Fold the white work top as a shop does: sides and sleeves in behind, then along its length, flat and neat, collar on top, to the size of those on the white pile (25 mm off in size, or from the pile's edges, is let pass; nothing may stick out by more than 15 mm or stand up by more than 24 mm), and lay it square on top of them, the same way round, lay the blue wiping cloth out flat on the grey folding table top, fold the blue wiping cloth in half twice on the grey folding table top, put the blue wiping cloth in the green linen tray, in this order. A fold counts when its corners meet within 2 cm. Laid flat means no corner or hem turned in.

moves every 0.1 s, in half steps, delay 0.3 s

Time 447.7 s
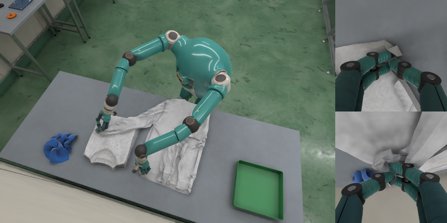C562 R389787369452577458566500425000t500495643i512506646m488505645e439730464 L460804306494598479418507557000t500505643i512492645m488492645e530736351

R500498500t500502499i500497498m500498499
R500496500t500487502i500511500m500512501
R501496502t500476503i500521501m500522501
Rt500475502i500522501m500523501
Rt500486501i500513501m500514501
Rt500496500m500505500
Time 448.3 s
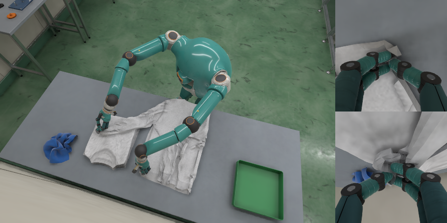C562 R389786369451577458566500425000t500493643i512508645m488508646e439730465 L460804306494598479418507557000t500505643i512492645m488492645e530736351

Ri500501500
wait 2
R504484502
R510468508
R519452514
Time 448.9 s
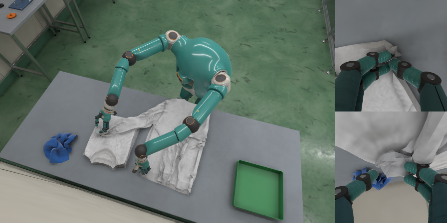C562 R389786369451577458566500425040t500470646i512528647m488528647e438729465 L460804306494598479418507557000t500505643i512492645m488492645e530736351

R531450520502498499500
R542458527505494497500
R554472534510490493500
R566488537515486490500
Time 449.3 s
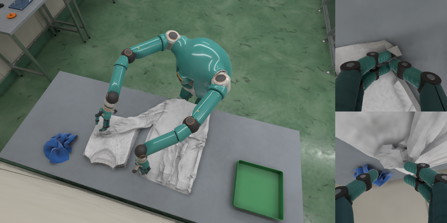C562 R391780371451576458566500424040t500471646i512528647m488528647e437725468 L460804306494598479418507557000t500505643i512492645m488492645e530736351

R576500541517484486500
R581510545519482485500
R583512545520482487500t500499500i500501500m500501500
R583512545518482488500
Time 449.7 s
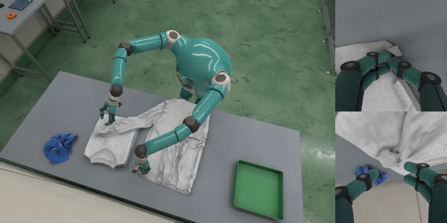C562 R402774378457581459571502429040t500471646i512528647m488528647e434718476 L460804306494598479418507557000t500505643i512492645m488492645e530736351

R585512544517482486500e496484519
R586512546519482485500
R587514547519482485500
R585510544520482487500
